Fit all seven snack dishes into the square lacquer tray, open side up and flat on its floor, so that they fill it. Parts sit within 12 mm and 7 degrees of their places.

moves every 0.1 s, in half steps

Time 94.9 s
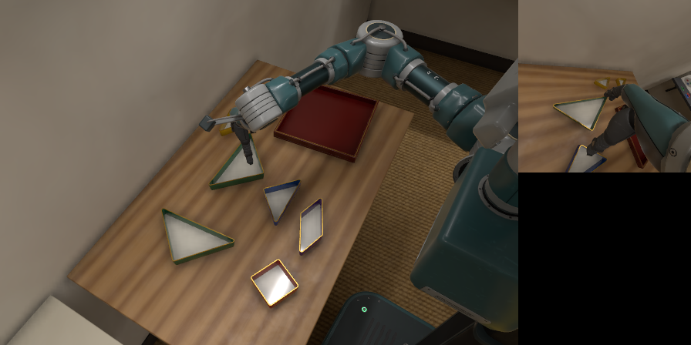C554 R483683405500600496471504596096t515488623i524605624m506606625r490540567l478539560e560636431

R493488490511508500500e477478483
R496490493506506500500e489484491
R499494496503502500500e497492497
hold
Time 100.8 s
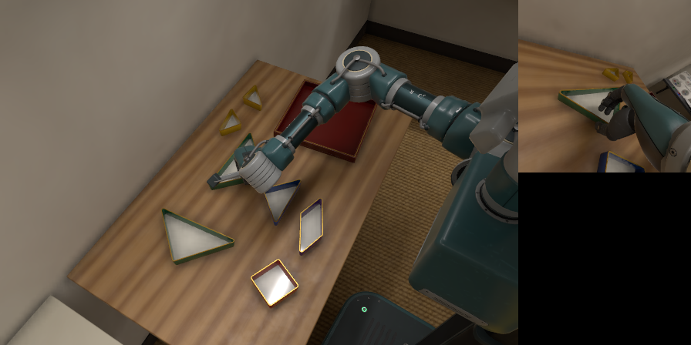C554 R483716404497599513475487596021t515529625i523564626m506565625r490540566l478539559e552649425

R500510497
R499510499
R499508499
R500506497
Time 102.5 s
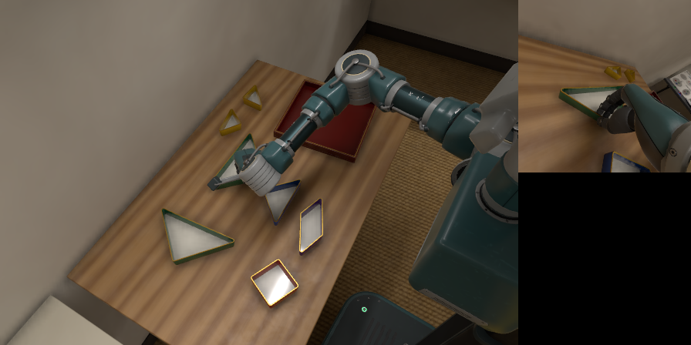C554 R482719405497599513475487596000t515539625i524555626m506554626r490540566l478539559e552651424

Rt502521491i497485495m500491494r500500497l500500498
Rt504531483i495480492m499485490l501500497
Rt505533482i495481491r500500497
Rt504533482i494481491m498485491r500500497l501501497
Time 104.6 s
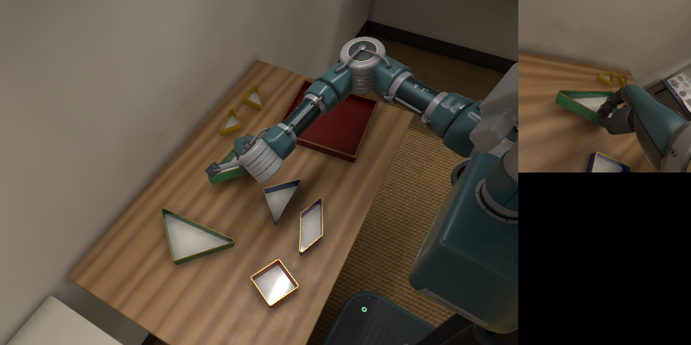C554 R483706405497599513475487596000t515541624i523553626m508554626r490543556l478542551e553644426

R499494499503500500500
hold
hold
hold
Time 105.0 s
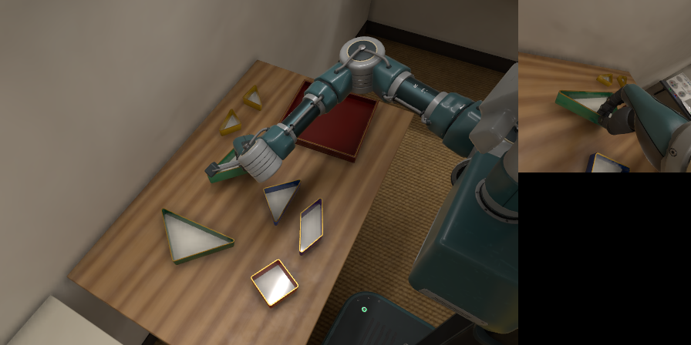C554 R483706405497599513475486596000t514542624i522553626m507554626r490543556l478542551e553643426

R500498497501500501500t507536479i495478490m497479487
R501496499504500502500t507538477i495477489m497479486
R504496499507500502500
R506496500511500503500i493479489
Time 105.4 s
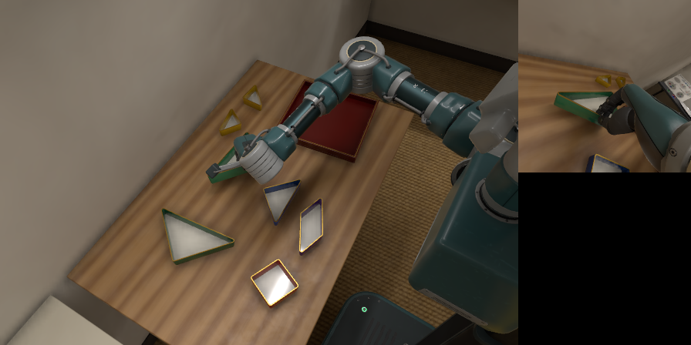C554 R483705405496599517475483595000t514542624i525552626m506554626r490543556l478542551e553643426

R507494499514500503500i493479490
R507492499514500503500
R508492500514500503500
R508494500515500505500
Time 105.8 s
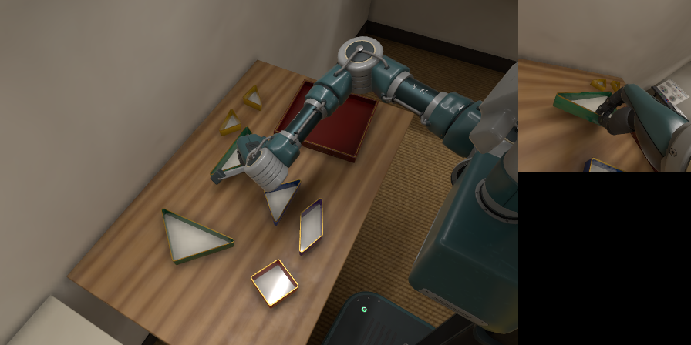C554 R485704406493596527476473593000t515542624i526552626m507554626r490543556l478542551e552643425

R508494500517500504500e492488494
R508492500517500504500e488476492
R507490502514500503500e492478494
R506494500510500502500t508537477m498478485
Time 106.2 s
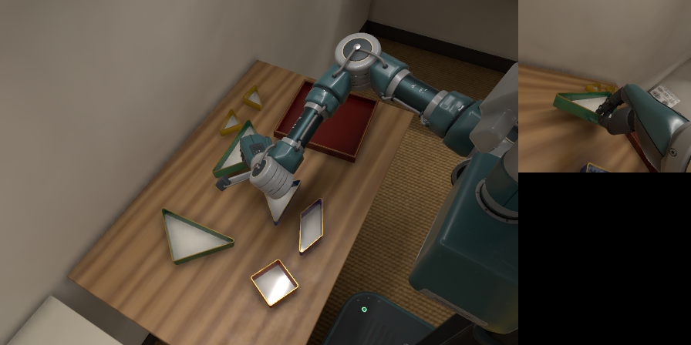C554 R486703407490593536476462590000t515542624i526552626m507554626r490543556l478542551e550639423

R503494500507500502500e493488493
R501496499507500502500
hold
hold
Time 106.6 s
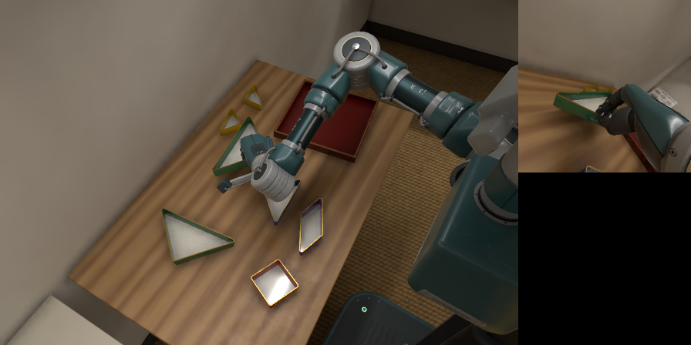C554 R486702408490591539477459588000t515542623i526552626m506554626r490543556l478542551e549638422

hold
hold
R506500500500498500500
R508500503500496500500
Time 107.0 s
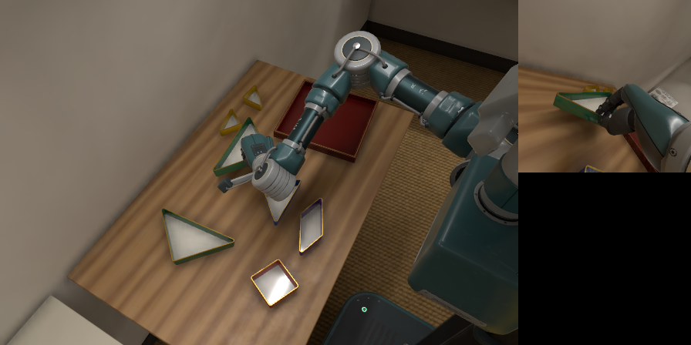C554 R487703408489592539476460588000t515542623i526552626m506554626r490543556l478542551e549638423

R515498508501490501500
R521498511501484501500
R529500514501482501500
R533500516500478503500
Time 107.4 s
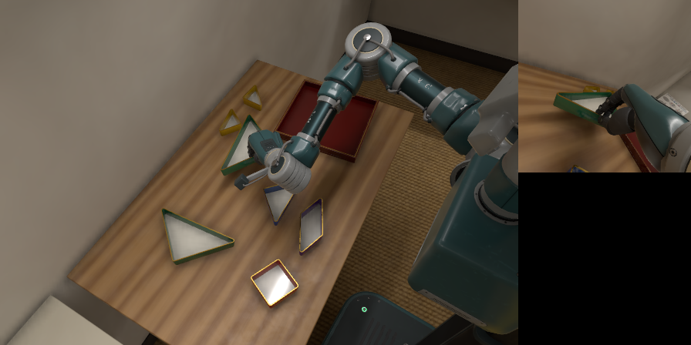C554 R492703411484591538466459585000t515542623i526552626m506554626r490543556l478542551e556636428

R536498521500476503500e557478535
R536498524500476500500
R534500523500476500500t508537478i492478489
R536500521501478501500
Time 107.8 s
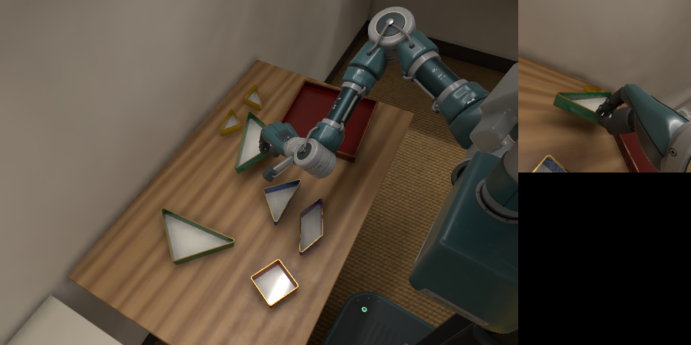C554 R499703417477591533451459577000t515542623i525552626m506554626r490543556l478542551e569632436

R536498521500478503500
R535498520500478503500
R532500517501480501500e580510525
R526500514501482501500e574518519
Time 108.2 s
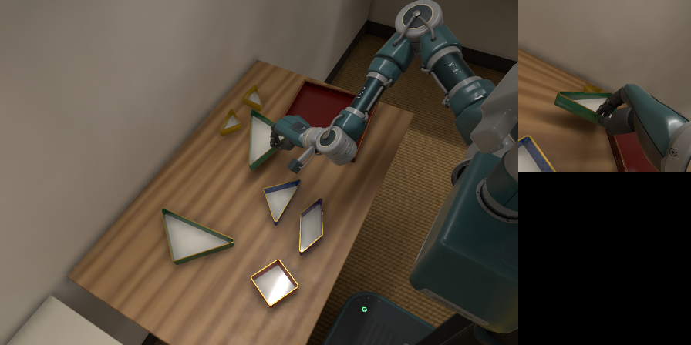C554 R506703421471591529440459569000t515542623i524552626m506554626r490543556l478542551e586632441

R520498506500488500500e559518514
R513498502500492500500
hold
R501498499
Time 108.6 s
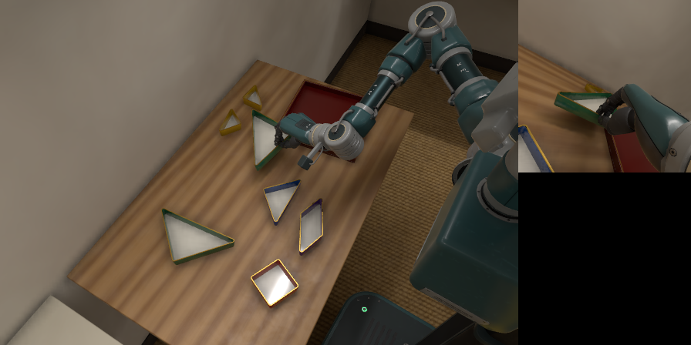C554 R508704422470591527436459566000t515542623i524552626m506554626r490543556l478542551e594634443

hold
Ri493477488m498477484
hold
hold
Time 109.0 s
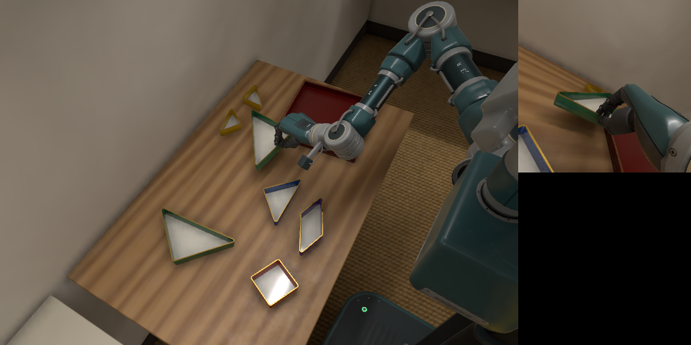C554 R508704422470591527437459566000t515542623i524552626m506554626r490543556l478542551e594634443

Re510514502
Re524538505
hold
Rt509536479
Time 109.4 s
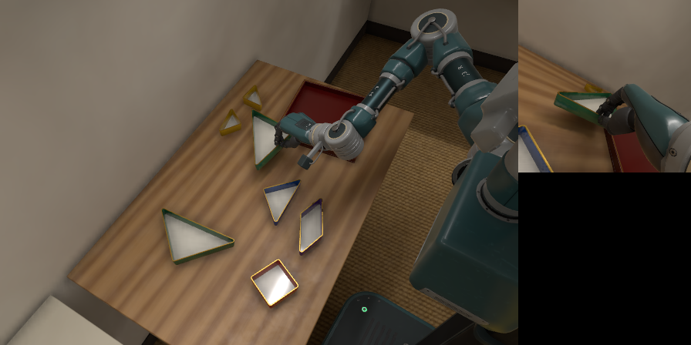C554 R508703422470591527437459566000t515542623i524552626m507554626r490543556l478542551e597639444

Re534562499
Re543584499
Re534564496
Re526548495
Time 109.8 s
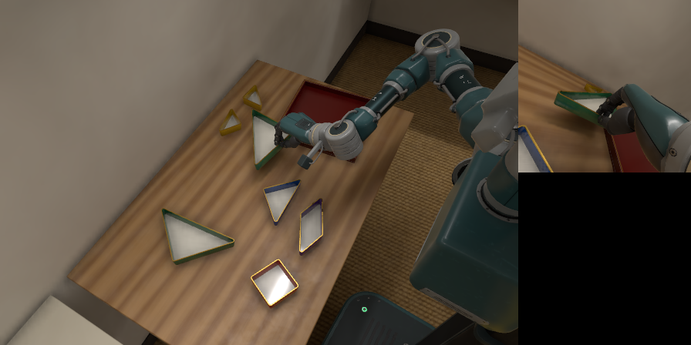C554 R508703422470591527437459566000t515542623i524552626m507554625r490543556l478542551e602652443

Re520548492
Re522548491
R500498497500500503500e519538491
hold
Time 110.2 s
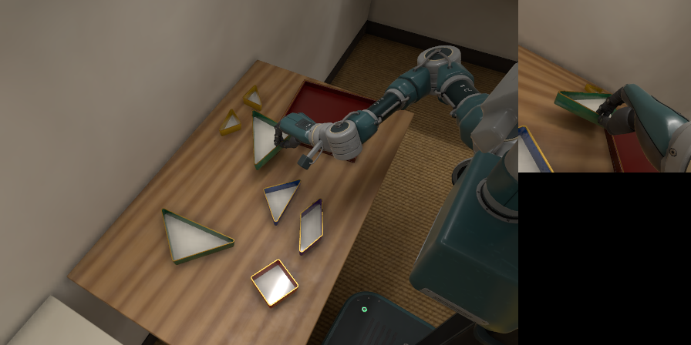C554 R508704422469591527437459566000t515542623i524552626m507554626r490543556l478542551e606661441

hold
hold
Re506510497
Re512528492
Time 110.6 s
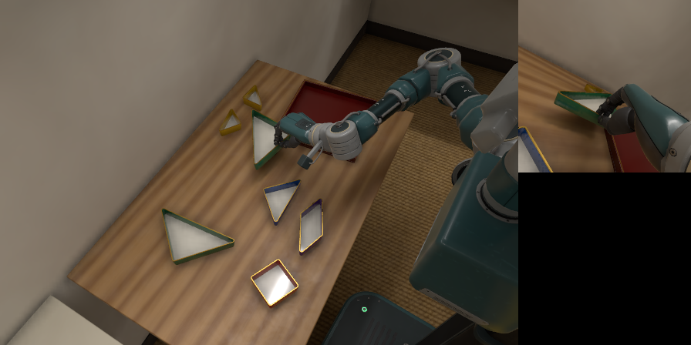C554 R508703422469591527437459566000t515542623i524552626m507554625r490543556l478542551e606663441

Re515540486
Re515544484
Re513544482
Rm498476483e514546479
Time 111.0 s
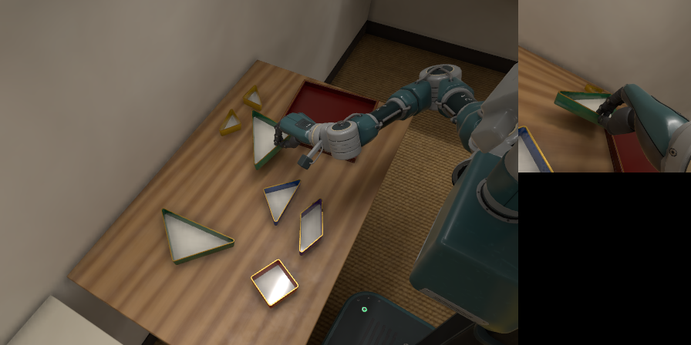C554 R508703422469591527437459566000t515542623i524552626m507554625r490543556l478542551e609672438

Re512546478
Re512548475
Re510550472
Re510546472
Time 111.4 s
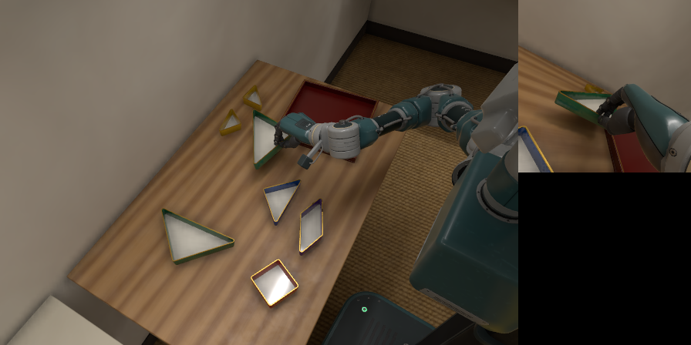C554 R508704422469591527437459566000t515542623i524552626m506554625r490543556l478542551e611682433

R504498499501498501500
R508498503501496501500
R514498506501492501500
R518498508501488501500
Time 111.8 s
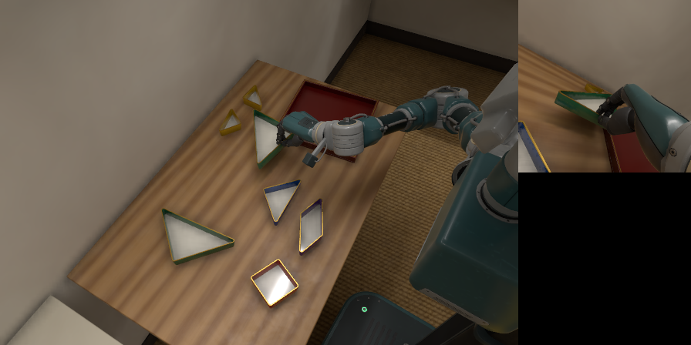C554 R510704424468591526434459563000t515542623i524552626m506554625r490543556l478542551e615684431

R525498512501484501500
R530500515501480501500
R533502518500478503500
R533500521500476503500
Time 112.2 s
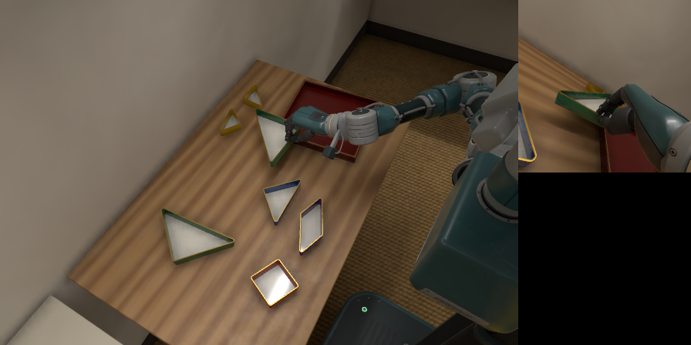C554 R516704428463591521426458552000t515542623i524552626m506554625r490543556l478542551e629673434

R534498523500476503500
R536498521500478503500t508535480
R534496523499478501500
R533496524500476500500
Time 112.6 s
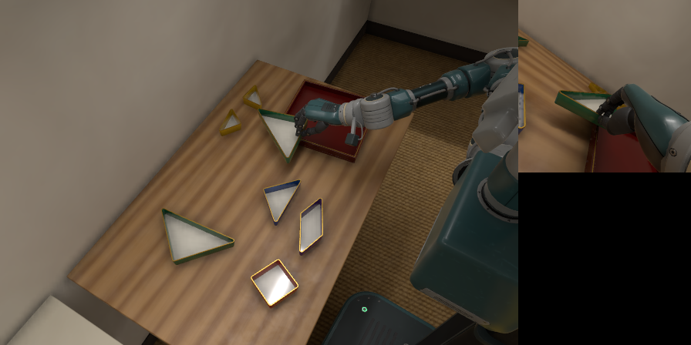C554 R524704433460591513418458539000t515542623i524552626m506554625r490543556l478542551e642657434

R533498524501476501500
R532498523500476503500
R530498521500476503500
R532498520500476503500
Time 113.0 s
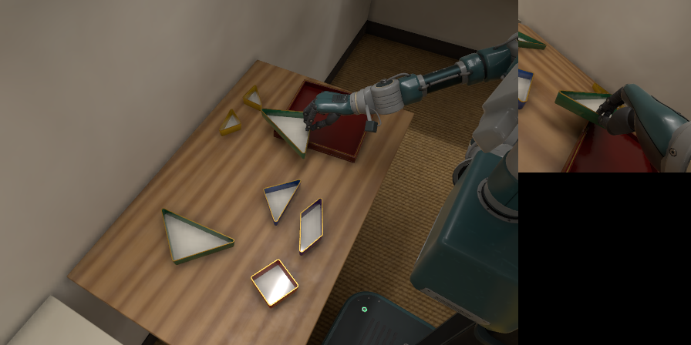C554 R530704438457590506413457523000t515542623i524552626m506554625r490543556l478542551e649644432

R533498521499478501500
R533498521499478501500
R532496520500476503500
R532496520500476503500e490450501
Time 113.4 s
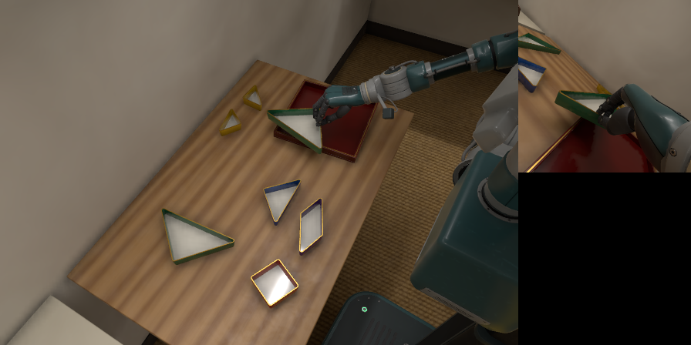C554 R538704443456590498411456508000t515542623i524552626m506554625r490543556l478542551e652634431

R530496518500476503500e489454502
R529496517500478503500e489468502
R533496518500478503500e493484501
R533500521500478500500
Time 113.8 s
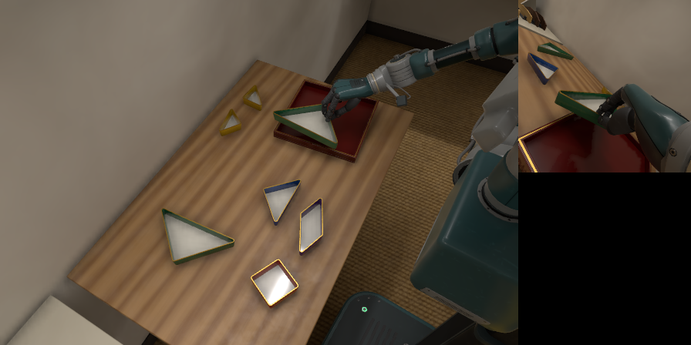C554 R545704447455589490411455493000t515542623i524552626m506554625r490543556l478542551e649626431

R532502520500478500500
R526506517499480501500
R521508514499486501500
R515510508500490500500
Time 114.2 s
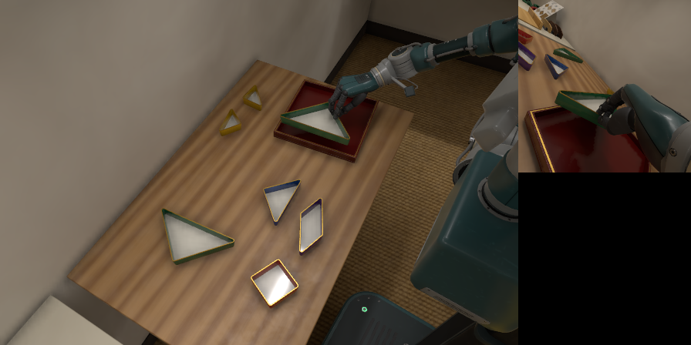C554 R550706451457589484413455481000t515542623i524552626m506554625r490543556l478542551e648627432

R508508503
R506508500499498501500
R503506500
hold
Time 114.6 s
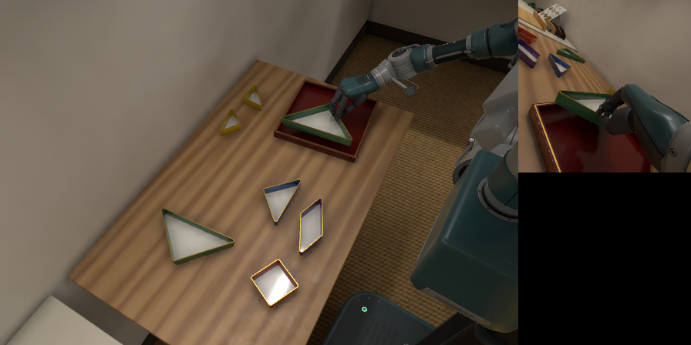C554 R551708451457589482413454480000t515542623i524552626m506554625r490543556l478542551e648630432

hold
R500498497
hold
hold
hold
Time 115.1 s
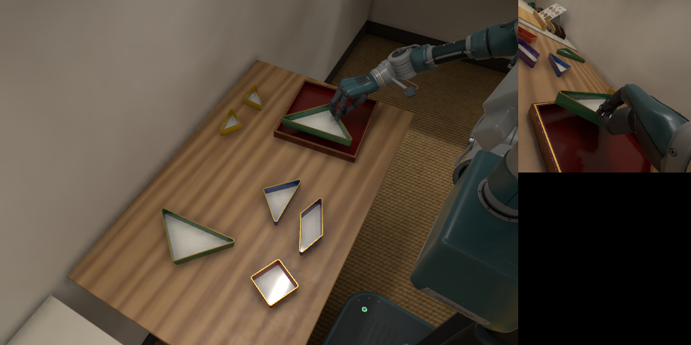C554 R551708452457589482413454480000t515542623i524552626m506554625r490543556l478542551e648631432

R500498497501498501500
R502500496
R503504497500498503500t507535481i493476488m498476482
R504506496501496504500
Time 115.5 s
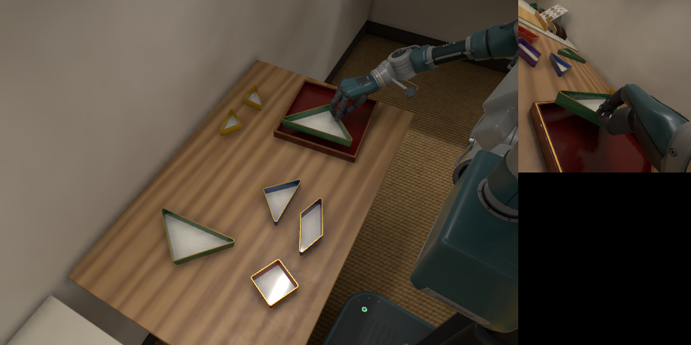C554 R551709451457588482414454479000t515541623i524552626m506554625r490543556l478542551e649632432

R504506496501496504500
R503506494501496504500
R503508494501496504500
R502508496501496501500
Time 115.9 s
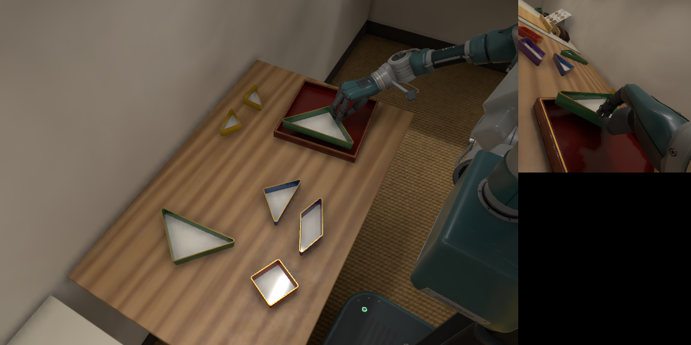C554 R552711451455587482416452476000t515541624i524552626m506553625r490543556l478542551e649635432

R499508496501496501500
R500508494
R500510494
R499510496
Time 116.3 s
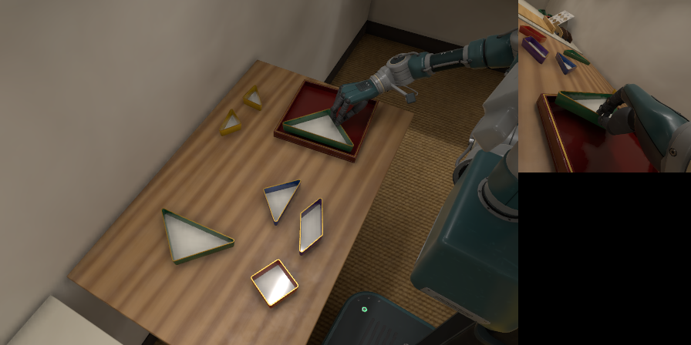C554 R552713451455587481417451474000t515541624i524552626m506553625r490543556l478542551e650639432

R500510497
R499508499
R497506497
R499504496
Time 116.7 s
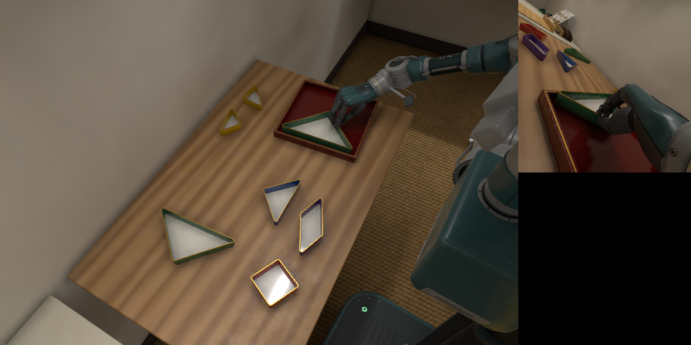C554 R551716450455587481417451474000t515541624i524552626m506553625r490543556l478542551e650643432

R500504497
R500502497
R502500496
hold
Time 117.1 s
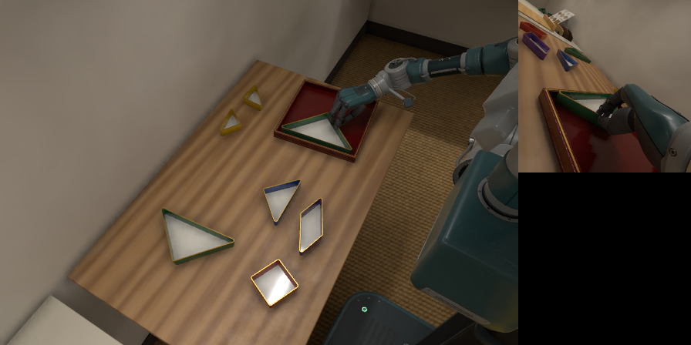C554 R551717450455587482417451474000t515541624i524552626m506553625r490543556l478542551e650644431

hold
R500498497
hold
hold
hold
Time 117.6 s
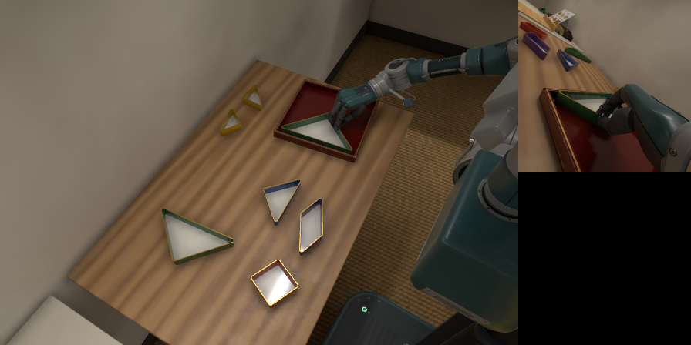C554 R551717450455587481417451474000t515541624i524552626m506553625r490543556l478542551e650645431

hold
R500496494499500501500
R499496493
R498498491
R499498493
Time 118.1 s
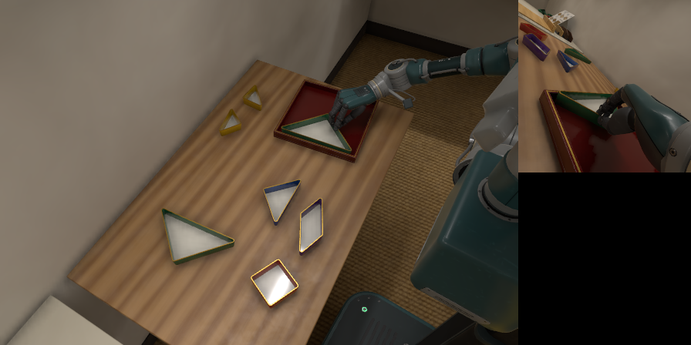C554 R551717449455587481417451474000t515541624i524552626m506553625r490543556l478542551e650645431

R500498494499500501500
R500498494
hold
hold
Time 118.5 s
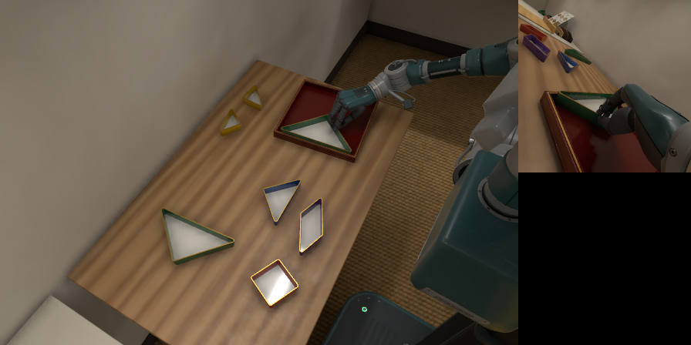C554 R551717449455587480417451475000t515541624i524552626m506553625r490543556l478542551e650645431

hold
R500498497500500500500t504519492i497488495m499487492
Rt500501500i500499500m500499500
Rt500499500i500501500m499501500
Rt499499500i499502500m498502500
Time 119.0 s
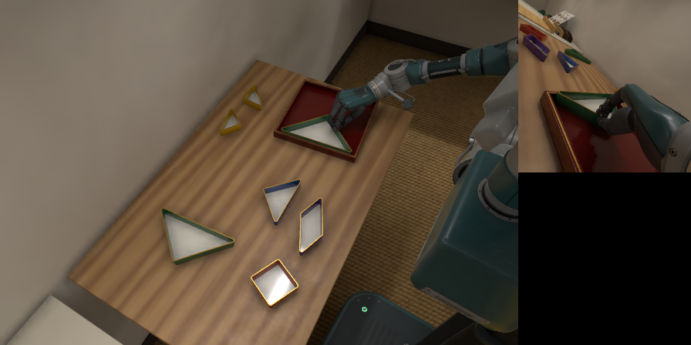C554 R551717449455587480417451475000t515539624i525554627m508555626r490543556l478542551e650645431

Rt500499499i500504500m499502499
Rt500499500i500504500m500502500
Rt500492500i500511499m499508500r500498504l501498502
Rt500489500i500516497m499508500r500499503l501497503
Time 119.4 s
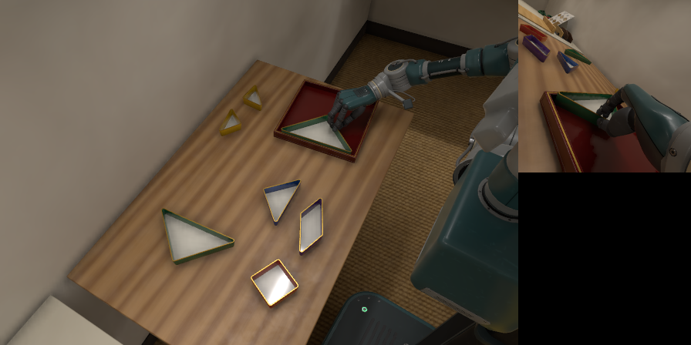C554 R551717449455587480417451475006t515536624i524556627m507558625r490543556l478541551e650645431

Ri500513497r500498507l500498506
Rt500497500i500505499m500503500r500500504l500499504
Ri500499501r500500504
Ri500497501r500500502l501500502
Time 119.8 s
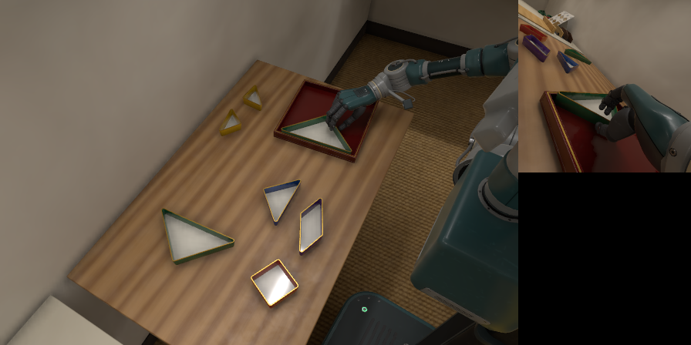C554 R551717449455587480417451475023t515528624i523567625m506564625r490541563l478539557e650645431

Rr500500502
hold
Rr500500502l500500502
Rr500499501
Rr500499501
Rr500499501
hold
R501496499
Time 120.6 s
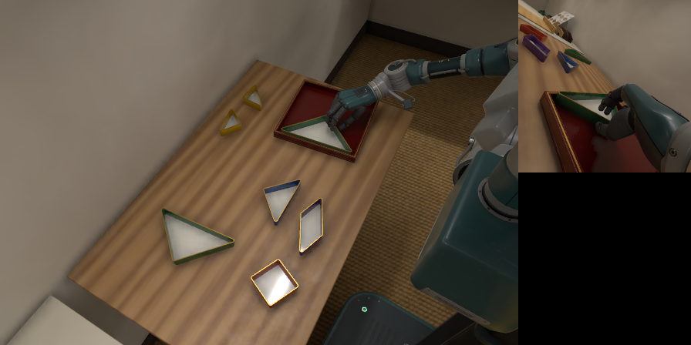C554 R551717449455587480417451475021t515529624i524565625m506564625r490540566l479539560e650645431

R501492499
R500486497
R499478496
R499472496
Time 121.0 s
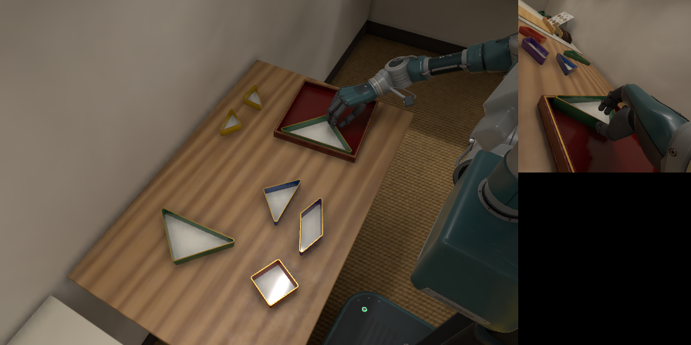C554 R550714449455587480417451475021t515529624i524565625m506564625r490540566l479539560e650641432

R502470496
R503474497
R503480497
R502488496
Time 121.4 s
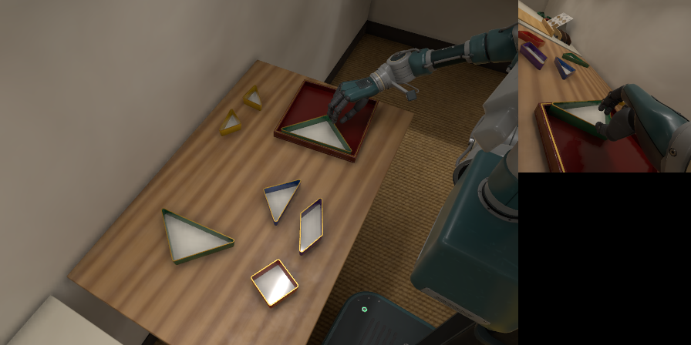C554 R551709449455587480417451475021t515529624i524565625m506564625r490540566l479539560e649634432

hold
hold
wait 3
Re506510497
hold
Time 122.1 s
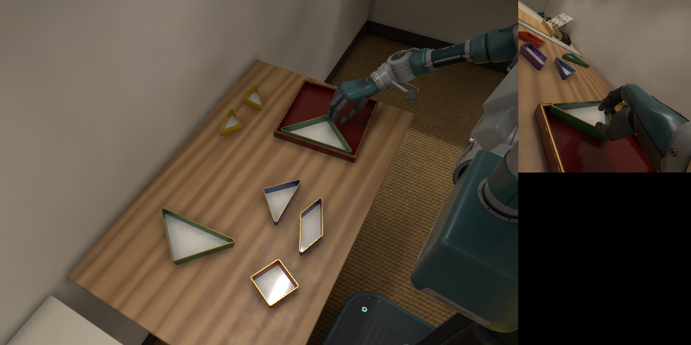C554 R551709449455587480417451475021t515529624i524565625m506564625r490540566l479539560e649634432

R499496496
R495494491
R485488484501500499500
R476486476502500496500
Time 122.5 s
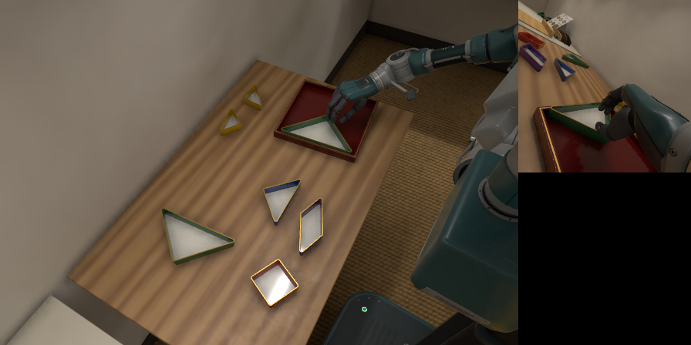C554 R549708447455587480417451474021t515529624i524565625m506564625r490540566l479539560e649634432

R462486464502498493500
R449486457503498492500
R444488454503500492500
R444492457505500493500e493586498
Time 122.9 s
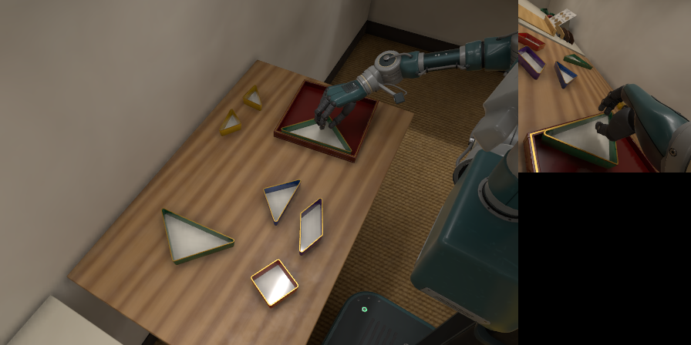C554 R539705439461590481414457473021t515529624i524565625m506564625r490540566l479539560e650645432

R440496458506502492500e477572505
R434498449506500489500
R433500442505500487500
R432498443506500489500
